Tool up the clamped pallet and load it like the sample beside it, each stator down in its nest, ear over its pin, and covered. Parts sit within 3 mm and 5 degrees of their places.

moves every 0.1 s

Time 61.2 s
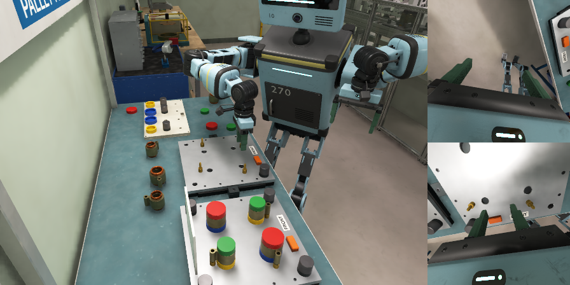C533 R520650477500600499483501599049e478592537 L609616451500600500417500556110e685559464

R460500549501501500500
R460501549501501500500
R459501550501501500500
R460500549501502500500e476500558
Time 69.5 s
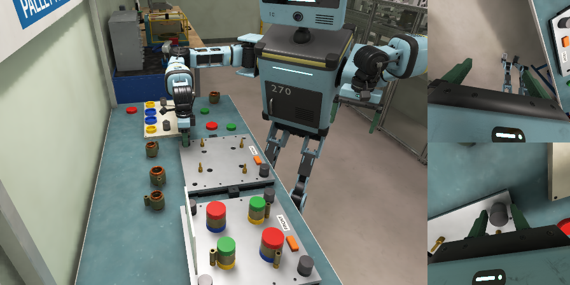C533 R466665501500600500494500600049e458600577 L609616451500600500417500556110e685559463

R500487500
R500476500e500486500
R499468502
R493471518500501500500
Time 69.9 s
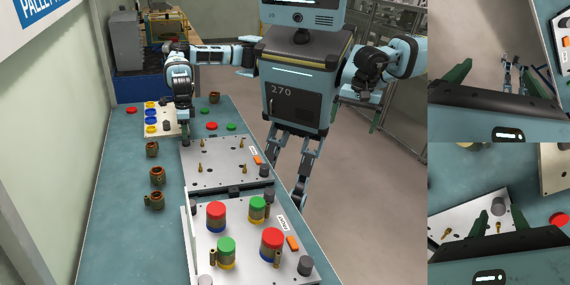C533 R466654502500600500494500600049e457595578 L609616451500600500417500556110e685559463

R485481539500502500500
R480493553500503500500
R478497556500503500500
R478499555501503500500
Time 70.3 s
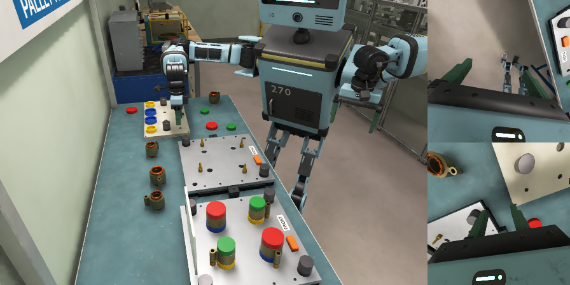C533 R458650522500600499498501600049e456595599 L609616452500600500417500556110e685559463

R479500554501504500500
R479500555501504500500
R479500555500504500500
R479501555500504500500
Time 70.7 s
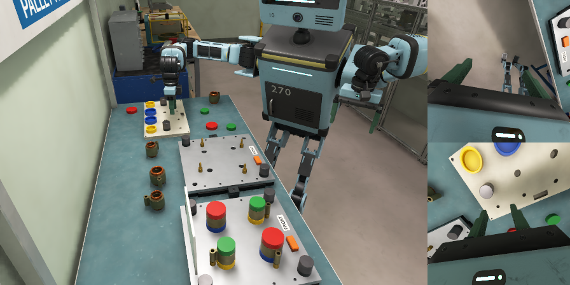C533 R448650549500600499505501600049e461599622 L609616451500600500417500556110e685559463

R478501555501504500500
R478500554501503500500
R478500555500503500500
R478501555500504500500e524511534 Le500500500
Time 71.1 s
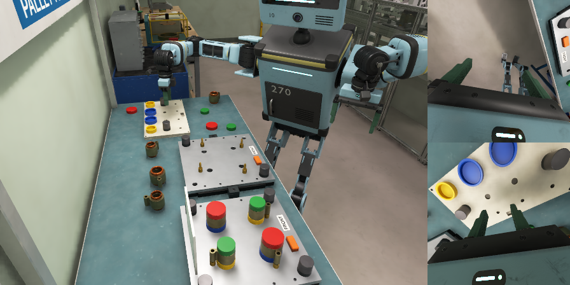C533 R438650574500600500510501600049e471602641 L609616451500600500417500556110e685559463

R479502555501504500500e523512529
R479505553501504500500e521509524
R479508552500504500500e520507521
R482511546500504500500
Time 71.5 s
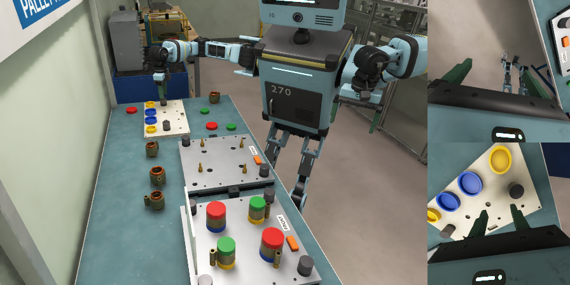C533 R429653597500600499516501599049e480607652 L609616451500600500417500556110e685559463

R486513536501503500500
R491513523501503500500
R495512512500503500500
R498507505
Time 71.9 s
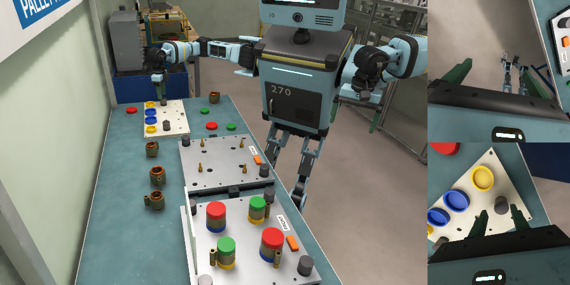C533 R426658605501600500520500598049e484607656 L609616451500600500417500556110e685559463

hold
hold
hold
R502504501
R503508503
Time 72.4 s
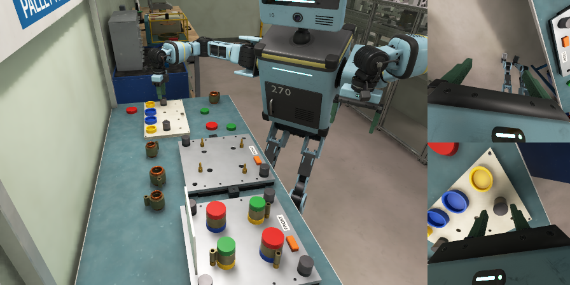C533 R426659606500600500520500598049e485607656 L609616451500600500417500556110e685559463

R503515503
R501520500e502504502
R500519499
R500514500
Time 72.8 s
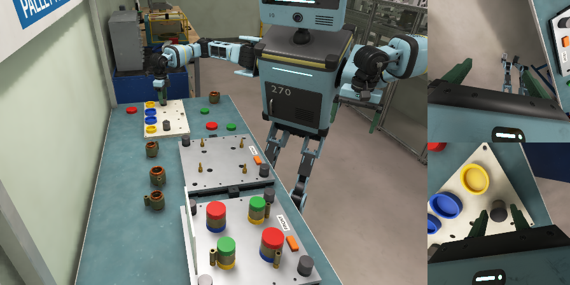C533 R427667607500600500520500598049e485608656 L609616451500600500417500556110e685559463

R500508500
R500503500
hold
hold
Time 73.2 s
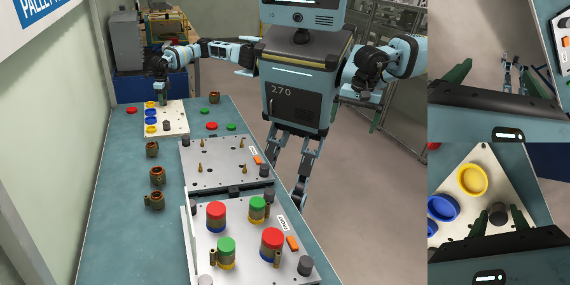C533 R427669607500600500520500598049e485608656 L609616451500600500417500556110e685559463

R500499500500500501460
R500500500500500501460
R500500500500500500460
R500500500500500499490
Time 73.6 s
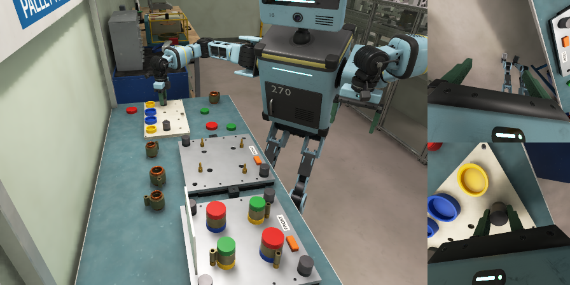C533 R427669607500600500520500598035e486608657 L609616451500600500417500556110e685559463

R500496500500500500490
R500489500500500500490
R502481496
R506475490
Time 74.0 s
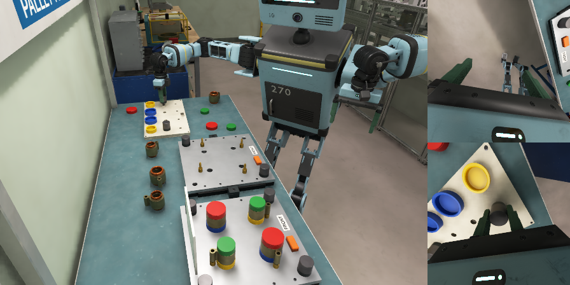C533 R427664606500600500520500598034e486608657 L609616451500600500417500556110e685559463

R515477477e495501496
R526486461e491501492
R534494450e487498488
R538498448e484496485
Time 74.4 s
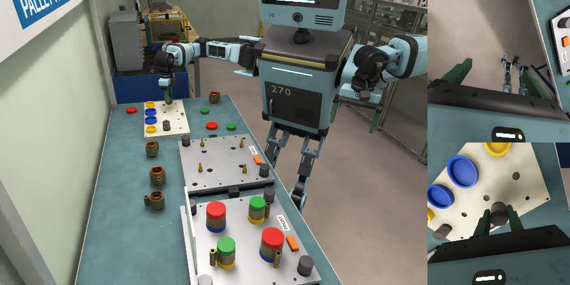C533 R437658591500600500520500598034e482607654 L609616451500600500417500556110e685559463

R540499450e482495482
R541499451e480494478
R543499452
R544499453
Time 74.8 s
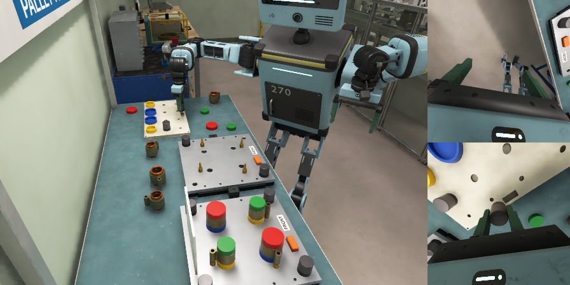C533 R457658567499600500520500598034e473604644 L609616451500600500417500556110e685559463

R544499455
R546499456
R547499458
R548500459e478487446
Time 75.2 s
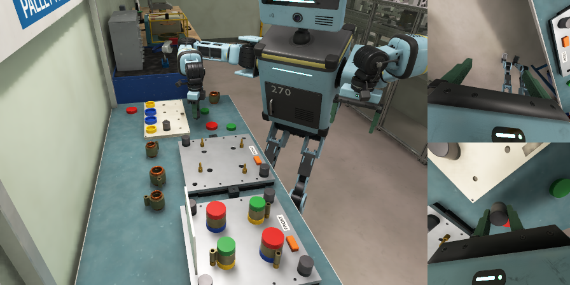C533 R475658550499600500520500598034e462601626 L609616451500600500417500556110e685559463

R548500460e482487440
R550499461e486488435
R551499463e492490432
R552499464e498490429
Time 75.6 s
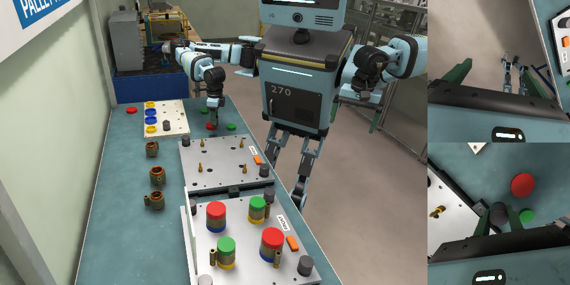C533 R499658531499600500520500598034e456595598 L609616451500600500417500556110e685559463

R552499466
R553500467
R549500471500500500500
R542502477e517497447
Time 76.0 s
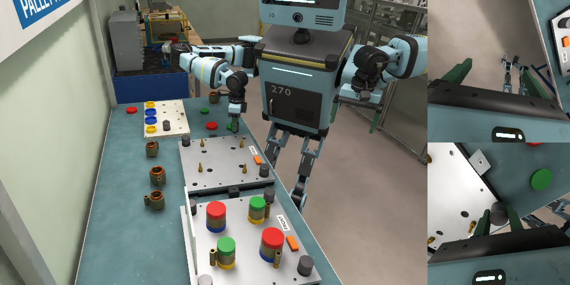C533 R522659517499600500520500598034e460593567 L609616451500600500417500556110e685559463

R531503483e515498462
R519503489e510501477
R510503494e506502488
R504501498
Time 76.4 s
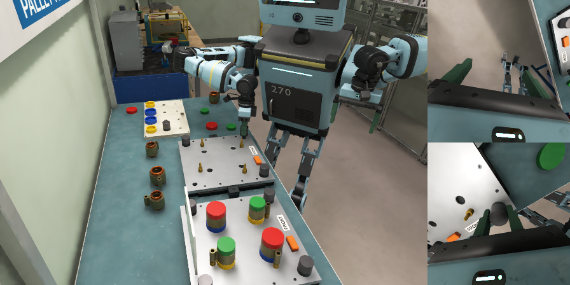C533 R529660513500600500520500598034e465593555 L609616451500600500417500556110e685559463

hold
hold
hold
R500500500
R500502500
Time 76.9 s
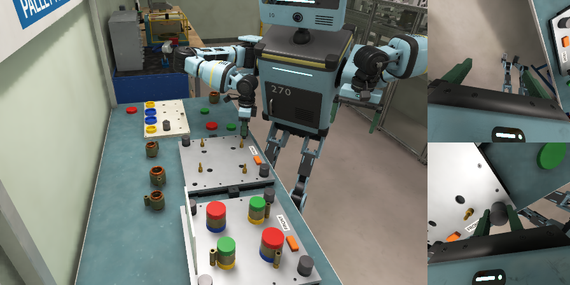C533 R529661513500600500520500598034e466593555 L609616451500600500417500556110e685559463

R500504500
R500504500
R500503500
R500503500
